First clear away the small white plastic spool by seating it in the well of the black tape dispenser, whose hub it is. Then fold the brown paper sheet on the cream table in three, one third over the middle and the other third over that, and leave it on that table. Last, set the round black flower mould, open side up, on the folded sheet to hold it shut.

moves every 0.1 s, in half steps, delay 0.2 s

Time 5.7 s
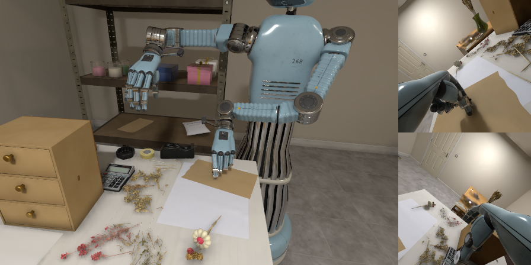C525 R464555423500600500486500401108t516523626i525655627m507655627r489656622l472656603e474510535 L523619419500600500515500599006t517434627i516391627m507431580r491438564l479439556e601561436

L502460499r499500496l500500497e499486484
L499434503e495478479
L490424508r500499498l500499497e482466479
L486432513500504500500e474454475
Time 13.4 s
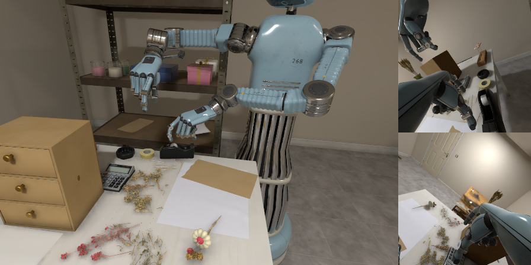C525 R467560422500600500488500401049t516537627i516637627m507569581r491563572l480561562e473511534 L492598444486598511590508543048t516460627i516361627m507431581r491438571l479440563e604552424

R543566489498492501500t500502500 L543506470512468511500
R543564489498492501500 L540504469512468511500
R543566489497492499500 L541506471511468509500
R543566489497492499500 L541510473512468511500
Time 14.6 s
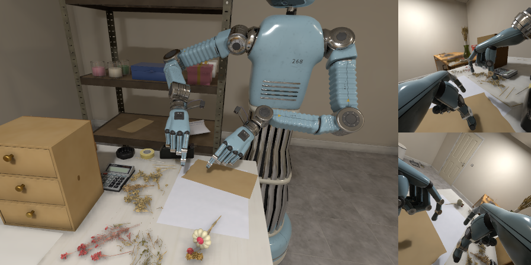C525 R494603414500600497507497400047t516540627i516638627m507569581r491563572l480561562e477542524 L525611420447581525545502589048t516460627i516361627m507431581r491438571l479440563e645574438

R516556497 L507542495503496503500e504510518
R506544500 L500532500
R503524501 L498516501
hold
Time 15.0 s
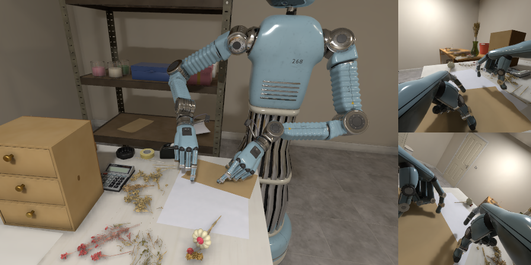C525 R499617413500600496511496401047t516540627i516638627m507569581r491563572l480561562e481550522 L530621417441576526541500591048t516461627i517362627m507431581r491438571l479440563e647577443

Li499500500
hold
R499502498
R499512498 L501510502
R502518499
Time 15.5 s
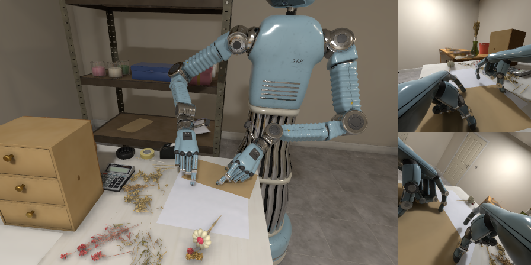C525 R500618413500600496511496401047t516540627i516638627m507569581r491563572l480561562e482551522 L530621417441576526541500591048t517461627i517362627m507431581r491438571l479440563e647577443

R507510495
R513502494 Li498501500
R516502492
R516502492 Lt498499500i498501501
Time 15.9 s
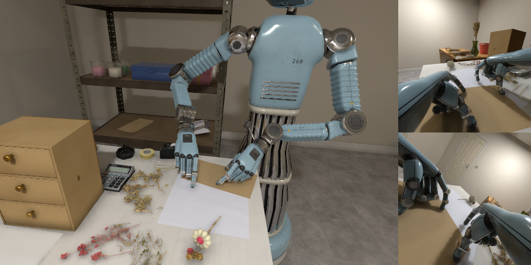C525 R500621413500600496511497401047t516539627i516638627m507569581r491563572l480561562e483553521 L530621417441576526541501591048t517461627i517361627m507431581r491438571l479440563e647577443

R517502494 Lt498499499
R515502495
hold
R503502497
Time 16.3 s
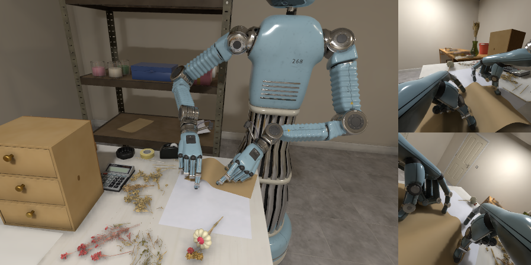C525 R504621411500600497511497401047t516539627i516638627m507569581r491563572l480561562e485556520 L530621417441576526541501591047t516460627i516361627m507431581r491438571l479440563e647577443

hold
Lt499501499
Rt501501500i504499500 Lt499502499
Ri506487502
Li499503500
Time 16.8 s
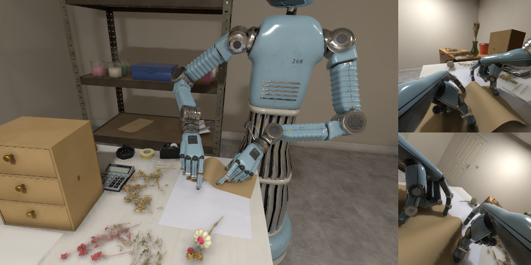C525 R505621411500600497511497401047t516539627i516638627m507569581r491563572l480561562e485556520 L530621417441576526541501591047t516459627i516361627m507431581r491438571l479440563e647577443

Ri505486501 Lt498502499
Ri504486500 Lt498503499
hold
Ri503486500 Li499502501
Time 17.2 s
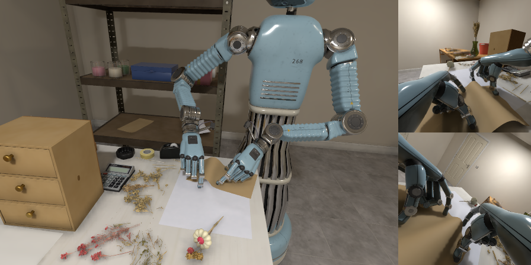C525 R504621410500600497511497401042t517540627i523627629m507569581r491563572l480561562e485557520 L530621417441576526541501591047t516460627i516361627m507431581r491438571l479440563e647577443

Ri501487499
Ri500487499
Ri499487498
Ri499487498
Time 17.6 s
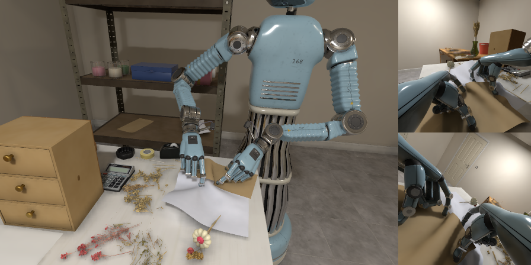C525 R505620410500600496511496401036t517540627i527615629m507569581r491563572l480561562e485557520 L530621417441576526541501591048t516461627i516362627m507431581r491438571l479440563e647577443

Ri498487498
Ri498488497
Ri498488497 Lt499501500i499501501
Ri498488497
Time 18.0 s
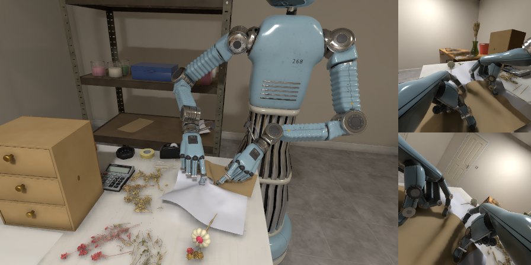C525 R505620410500600496511496401032t517540627i526608628m507569581r491563572l480561562e485557520 L530621417441576526541501591048t516461627i516362627m507431581r491438571l479440563e647577443

Ri498488496 Lt499500500
Ri498488496
Ri498488496
Ri499489497 Li499500500
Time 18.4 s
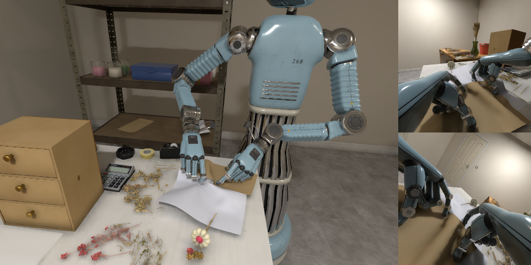C525 R505620410500600496511496401027t517540627i525598625m507569581r491563572l480561562e485557520 L530621417441576525541501591048t516461627i516363628m507431581r491438571l479440563e647577443

Ri499491497
hold
Lt499499499
hold
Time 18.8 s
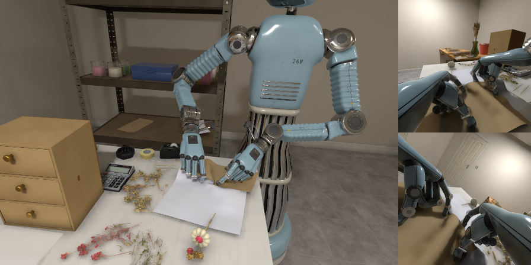C525 R505620410500600496511496401025t517540627i524593623m507569581r491563572l480561562e485557520 L530621417441576526541501591048t516461627i516362628m507431581r491438571l479440563e647577443

hold
Lt499500500
Ri501512504 Li498500501
Ri500512504
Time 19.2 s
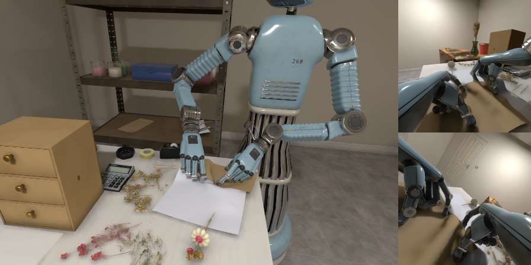C525 R505620410500600496511496401024t517540627i524592623m507569581r491563572l480561562e485557520 L530621417441576526541501591046t516459627i516362627m507431581r491438571l479440563e647577443

Ri500512503 Lt499501499
Ri499513502 Li499500500
Ri499513502
Ri499513501
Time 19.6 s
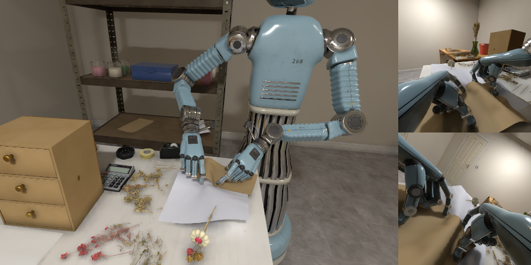C525 R505621411500600497511497401031t517541627i524606627m507569581r491563572l480561562e485557520 L530621417441576525541501591047t516459627i516362628m507431581r491438571l479440563e647577443

Ri500513501
Ri501513500 Lt499502499
Ri501513500
Ri501513499 Lt499503499
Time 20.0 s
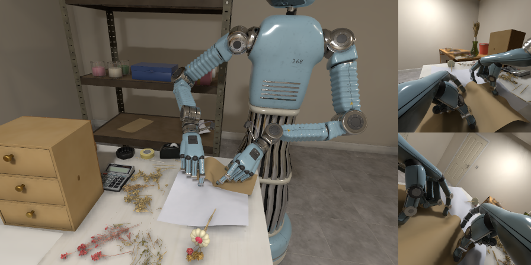C525 R505621411500600497511497401039t517541627i524624629m507569581r491563572l480561562e485556520 L530621417441576526541501591047t516459627i516361627m507431581r491438571l479440563e647577443

Ri500510499
Ri500506499
hold
R498502501497500499500
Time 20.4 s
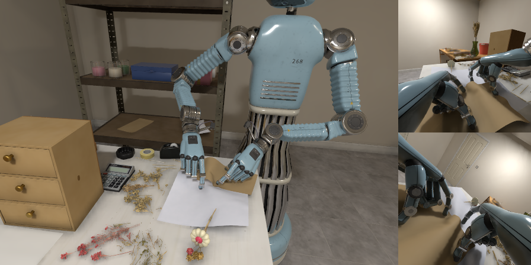C525 R505621411500600497511497401046t517541627i524637628m507569581r491563572l480561562e485556520 L530621417441576526541501591047t516460627i516362627m507431581r491438571l479440563e647577443

R499496504484500497500
R498492507476500498500
R498494507482502498500
Lt499503499
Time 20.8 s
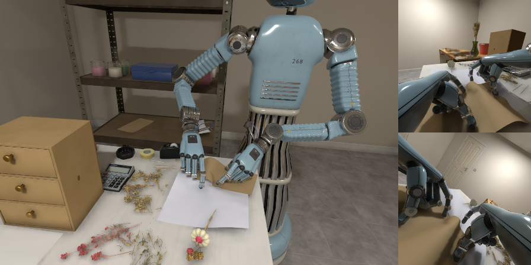C525 R505619411501599488511487401046t517541627i525638628m507569581r491563572l480561562e487557524 L530621417441576526541501591047t516460627i516362627m507431581r491438571l479440563e647577443

R499502498498500501500
hold
R500502500
hold
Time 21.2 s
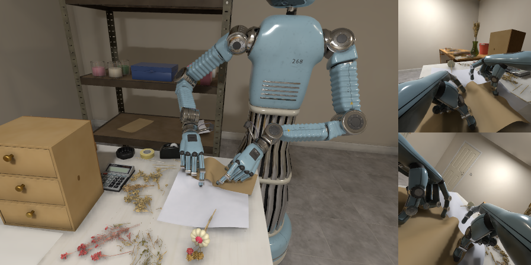C525 R505619411501599484511484402046t517541627i525638628m507569581r491563572l480561562e488557525 L530621417441576526541501591047t516460627i516362627m507431581r491438571l479440563e647577443

hold
hold
R491502503502500499500
R481504507504500501500
R479504507506500500500
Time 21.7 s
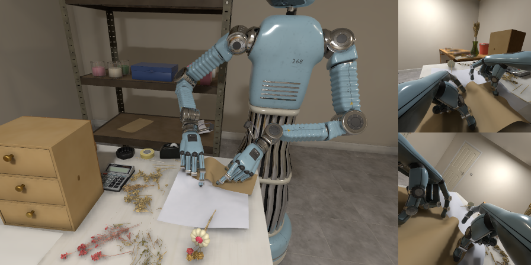C525 R504619411501599485511485402046t517541627i525638628m507569581r491563572l480561562e487557525 L530621417441576526541501591047t516461627i516362627m507431581r491438571l479440563e647577443

R479502507506500500500 Li499499500
R484492503504500501500
R492482503
R498484501
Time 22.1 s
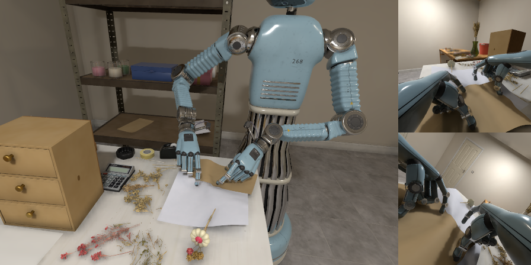C525 R500619413501599490510489401046t517541627i525638628m507569581r491563572l480561562e483552524 L530621417441576526541501591048t516461627i516362627m507431581r491438571l479440563e647577443

hold
Li499499501
hold
Lt499502500
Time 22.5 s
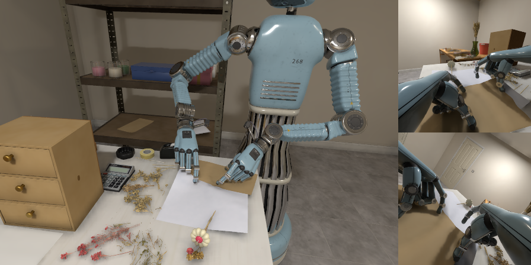C525 R500617413501599490510490401046t517541627i525638628m507569581r491563572l480561562e482551525 L530621417441576526541501591048t516461627i516362627m507431581r491438571l479440563e647577443

hold
hold
R499502498
Lt500499500i500501500
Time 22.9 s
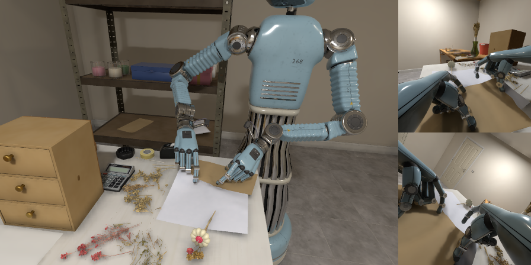C525 R500617413501599490511489401046t517541627i525638628m507569581r491563572l480561562e482551525 L530621417441576525540501591048t516462627i516362628m507431581r491438571l479440563e647577443

R497500499 Lt500497500i500505500m500501497r500499497l501500497
Lt500494501i500509501m500501496r500501496l501500496
R500500500 Lt500493501m500501496r500500496
L501510502m500501496r499500496l501500496
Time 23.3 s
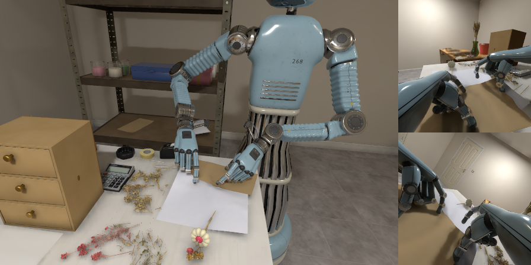C525 R499617413501599490511489401046t517541627i525638628m507569581r491563572l480561562e482551524 L530621417441576525540501591047t517461627i517363627m507431579r491437569l480439561e647577443

Lt499496500i499505500m500501496r499500496
Lt499498500i499504500m500501496r499500496l501500497
Li499503500m500501496r500500496l500500497
Lm500501496r500499498l500499498
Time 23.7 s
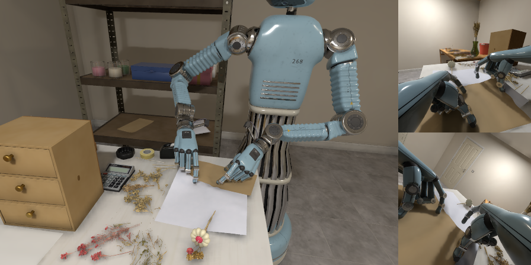C525 R499617413501599490511489401046t517541627i525638628m507569581r491563572l480561562e482551525 L530621417441576525540501591040t517456628i517367627m507431575r491438565l479439557e647577443

Li499502500m500500498r500498500l501500500
Lm500500501r499499502l501500502
Lt499499500i499501500m500500503r499499503l501501503
R500490500 L501504502m500500504r500500504l501500503
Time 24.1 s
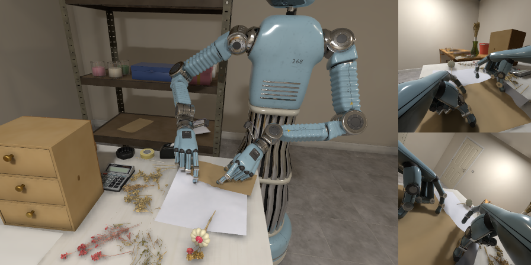C525 R499617413501599490511489401046t517541627i525638628m507569581r491563572l480561562e482551525 L529621417441576526541501591040t517456628i517367627m507432573r491437564l479439556e647577443

R500474500 L501490502m500500504l501500503
R500472500 L501478502r500500503
R502484499 L501470502t499504499i500494500m500499503r500500503l500500502
L500476500i500494500m500499503l500500502
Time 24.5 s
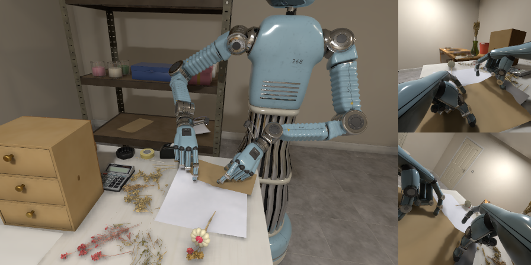C525 R499613413501599490510490401046t517541627i525638628m507569581r491563572l480561562e481549525 L530618417441577526540500591040t517456628i516368627m507431576r491437568l479439560e647576442

Lr500500503l501500502
Lm500500502
Lt499502500m500500502l501500501
hold
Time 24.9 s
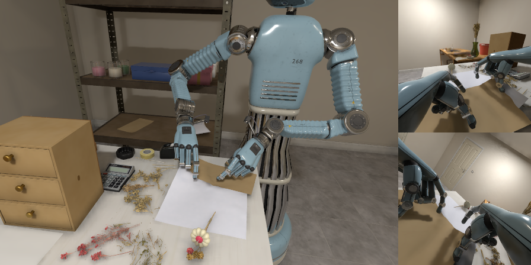C525 R499613413501599490511490401046t517541627i525638628m507569581r491563572l480561562e481549525 L530616417441577526540500591046t517459627i516362627m507430579r491438571l479439562e648576441

hold
Lm500501501
Lm500501501
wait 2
R502480499 L529498492500494500500
R502460495 L557498482500488500500e546496510
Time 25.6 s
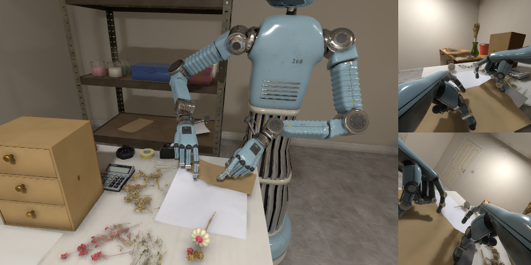C525 R499613413501599490511490401046t517541627i525638628m507569581r491563572l480561562e481549525 L530616417441577526540500591047t516460627i516362627m507431581r491438572l479439562e648576441

R504452492 L567496479501486502500e555494511
R504456488 L565498480501486502500
R504468480 L565498480500486500500
R504476469 L561500481500486500500
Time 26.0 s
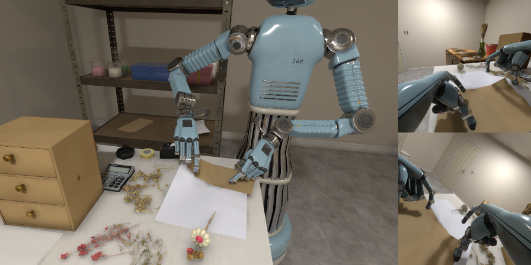C525 R500603411501599490510490401046t517541627i525638628m507569581r491563572l480561562e479545525 L544616412439576519530500595047t516460627i516362627m507431581r491438572l479439562e658575444

R506486462 L547512484500490500500
R505494460 L530524490e520498510
R504496463 L517530494500498500500e508500506
R505496465 L508528497
